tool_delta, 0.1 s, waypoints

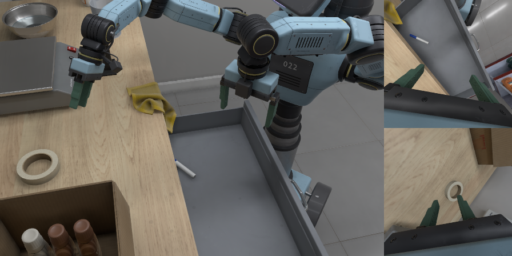R -309 670 783, -31 81 -50, -15 -57 -81, 44. L 137 601 673, 0 100 0, 84 0 -54, 110. Camera 981, 1 70 72, 100 -1 0

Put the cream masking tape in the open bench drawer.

R484513541490486529500 L500500500
